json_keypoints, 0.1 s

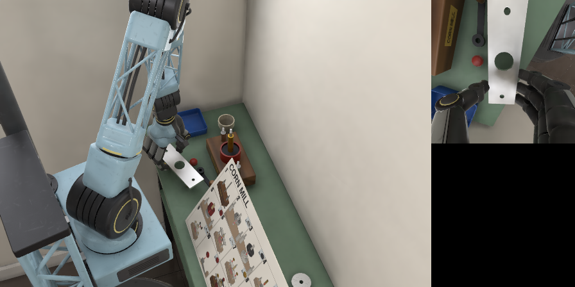R 354 302 61, 0 1 -100, -99 -17 -1, 51, tips 0 -39 175, 30 35 178, 0 35 178, -30 35 178. Camera -52 -772 1482, 30 56 -77, 88 -48 -1
{"arm": {"points": [353.6, 301.3, 180.9, 389.3, 308.5, 61.2, 319.1, 296.3, 60.7], "thumb": [0.0, -39.2, 175.2], "index": [30.3, 35.5, 177.9], "middle": [0.0, 35.3, 177.7], "ring": [-30.3, 35.2, 177.7]}}

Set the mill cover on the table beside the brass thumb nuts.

{"arm": {"points": [348.4, 302.3, 152.8, 376.8, 308.2, 33.0, 321.4, 297.9, 32.6], "thumb": [0.0, -2.3, 161.3], "index": [30.3, 15.1, 172.4], "middle": [0.0, 14.4, 171.7], "ring": [-30.3, 14.3, 171.8]}}
